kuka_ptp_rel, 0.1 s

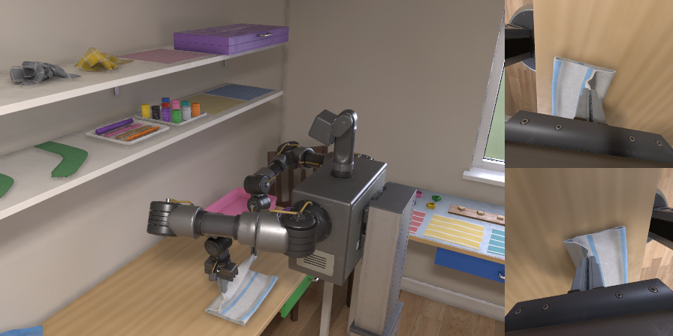R joints 81 27 -103 114 -69 -13 80, 429 -141 119, -1 14 -99, -100 -7 0, 4. L joints 91 21 -120 119 -55 -15 97, 405 124 117, 1 -14 -99, 100 7 0, 2. Torso joints 792. Base. Camera -364 1251 1152, 47 -80 -38, -86 -51 2

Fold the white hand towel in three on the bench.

R: PTP_REL {A1 -1.20, A2 0.25, A3 -0.49, A4 0.93, A5 0.37, A6 -1.69, A7 0.36}
R: GRIP(2.3)
L: PTP_REL {A1 -1.31, A2 -0.51, A3 -0.40, A4 0.78, A5 0.01, A6 -1.98, A7 0.91}
L: GRIP(1.9)
